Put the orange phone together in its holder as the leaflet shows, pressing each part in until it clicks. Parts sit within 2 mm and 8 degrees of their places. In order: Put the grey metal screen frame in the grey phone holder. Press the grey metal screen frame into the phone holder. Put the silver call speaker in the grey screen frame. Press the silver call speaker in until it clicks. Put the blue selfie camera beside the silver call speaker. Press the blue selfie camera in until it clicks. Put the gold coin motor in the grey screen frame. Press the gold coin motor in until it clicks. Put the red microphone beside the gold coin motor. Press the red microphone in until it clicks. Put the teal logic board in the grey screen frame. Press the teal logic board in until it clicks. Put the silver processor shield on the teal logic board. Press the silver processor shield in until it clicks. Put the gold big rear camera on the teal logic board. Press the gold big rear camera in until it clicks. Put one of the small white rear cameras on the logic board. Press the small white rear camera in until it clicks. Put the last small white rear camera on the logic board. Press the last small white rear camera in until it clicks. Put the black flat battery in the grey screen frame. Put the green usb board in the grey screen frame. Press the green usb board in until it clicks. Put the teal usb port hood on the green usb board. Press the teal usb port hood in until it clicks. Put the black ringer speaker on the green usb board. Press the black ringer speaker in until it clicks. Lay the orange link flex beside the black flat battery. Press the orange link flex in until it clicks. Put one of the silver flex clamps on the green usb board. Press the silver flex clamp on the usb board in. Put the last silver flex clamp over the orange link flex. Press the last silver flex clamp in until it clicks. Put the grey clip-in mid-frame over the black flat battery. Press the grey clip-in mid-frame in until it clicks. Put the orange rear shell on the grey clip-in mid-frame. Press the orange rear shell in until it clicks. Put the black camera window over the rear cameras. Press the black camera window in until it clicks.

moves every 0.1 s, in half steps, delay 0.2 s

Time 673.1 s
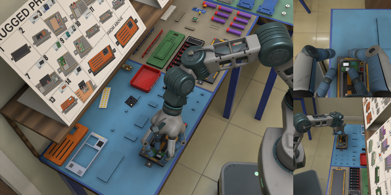C554 R494751373475587457469535588049t500466658i534500658m500534657r466500657e575676416

R500506500
R499502503
R501502502
R504502498
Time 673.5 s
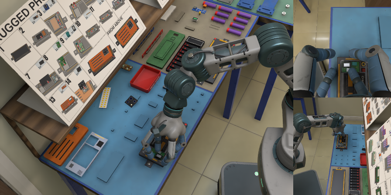C554 R494753373475587457469535588049t500466658i534500658m500534657r466500657e575676416

R501502497
hold
R497504499m500501501
R500506500m500502501
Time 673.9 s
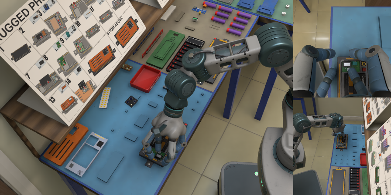C554 R494753373475587457469535588049t500466658i534500658m500534657r466500657e575676416

R500508500
R500510500
R502510499m500504502
R502508499m500506502
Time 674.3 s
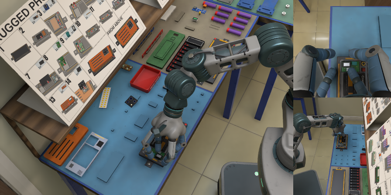C554 R494754373475587457470535589047t500466658i534500658m500532657r466500657e575676416

R497502499m500507502
R494496502m500508503
R495494504m500508503
R499492507m500507502
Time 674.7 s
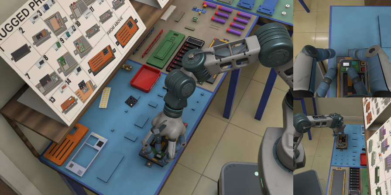C554 R494754374475587457469535589046t500466658i534500658m500531656r466500657e575676416

R500490506m500506501
R499486503m500502500
R486478504m500497499
R473472507m500496499
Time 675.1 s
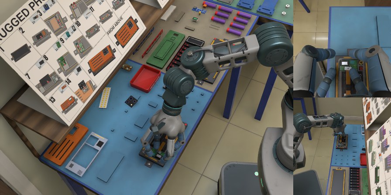C554 R493752375475587457470535588053t500466658i534500658m500538659r466500657e575676416

R477482508m500496499
hold
hold
hold
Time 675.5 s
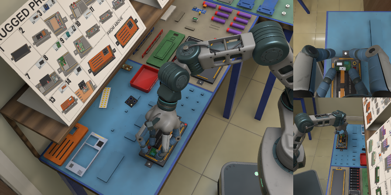C554 R489748376475587457469535588051t500466658i534500658m500536658r466500657e572676418

R505496507500502500500t500507500i494500500m500494500r506500500
R513490516500506500500t500512500i488500500m500488500r512500500
R523492529500508500500t500504500i496500500m500496500r503500500e535496507
R527496538500508500500t500507497i489500496m500489496r511500496
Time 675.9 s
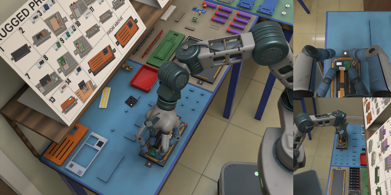C554 R490747376475587457470535589047t500467658i533500658m500534658r467500657e572676418

R529502542500508500500t500504500i495500500m500495500r505500500
R528508540500508500500t500508497i490500496m500490496r510500496
R522512532500506500500t500513494i482500491m500482491r518500491
R515510520500504500500t500502499i497500499m500497499r502500499
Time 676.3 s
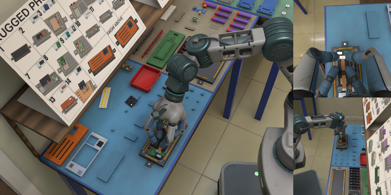C554 R495746384472587459475535590026t500477656i522500656m500523656r478500656e580674419

R506506508t500503499i494500498m500494498r506500498
R503502503t500494503i507500504m500506504r493500504
R500500500t500501500i498500500m500497500r502500500
Rt500494503i509500504m500509504r492500504
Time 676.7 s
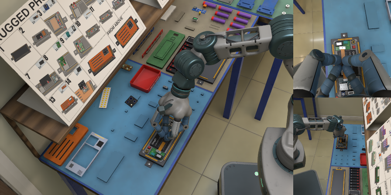C554 R498748389470586459479535591010t500484654i513500653m500514653r486500653e584674420

Rr493500504
Ri507500503
R494502492
R484508478m500501501
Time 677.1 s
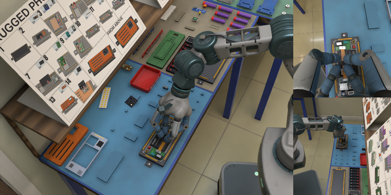C554 R498748389471587459478535591020t500480656i519500656m500519656r481500656e584674420

R476512469
R473514466
R475516467
R476520469
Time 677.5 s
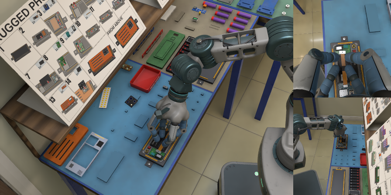C554 R495750385471587459478535591025t500478657i522500657m500522657r478500658e581674419

R483518475
R493514488
R499510498
R501508502
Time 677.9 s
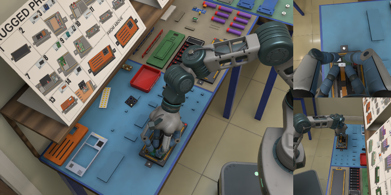C554 R490754378471587459478535591025t500478657i522500657m500522658r478500658e575676417

hold
R500502500
hold
hold
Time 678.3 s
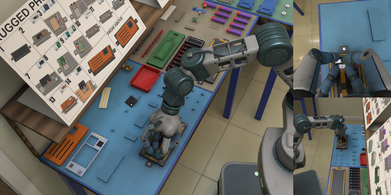C554 R490755378471587459478535591024t500478657i522500657m500522657r478500658e575677417

Rt500505500i495500500m500495500r505500500
Rt500509500i491500500
Rt500504500i496500500m500495500r506500500
Rt500505500i496500500m500495500r506500499
Rt500501500m500497499r503500499
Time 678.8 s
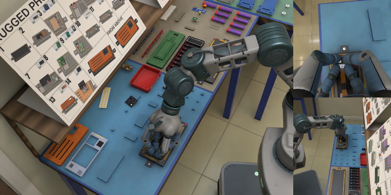C554 R490755378471587459478535591015t500484657i516500657m500519658r481500658e575677417

Rt500502499i497500498m500495497r505500497
hold
Ri498500499
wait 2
R500496500
R501492502
R506482508
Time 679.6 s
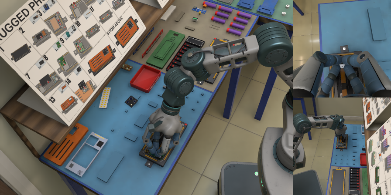C554 R490756378471587460478535591012t500487656i513500656m500519658r481500658e575677417

R516474522
R533472547e537492517
R544474562
R533484542
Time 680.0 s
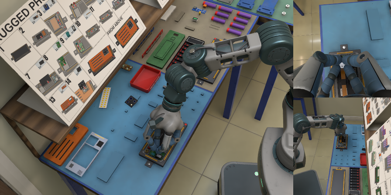C554 R492752380470587459478535591012t500487656i512500656m500518658r481500658e577675418

R511496515
hold
hold
hold
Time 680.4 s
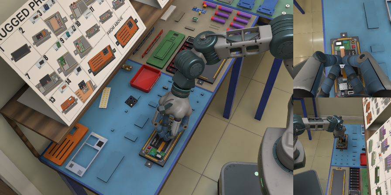C554 R498749389470586459479535591012t500487656i512500656m500518658r481500658e584674420

R483502475499494498500
R466504451499490498500
R463518448502488499500
R472526460501490502500
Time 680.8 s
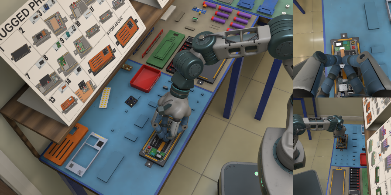C554 R497748387471586459477536591012t500487656i512500656m500518658r481500658e582674420

R484518478499494503500
R495506493500498500500
hold
hold
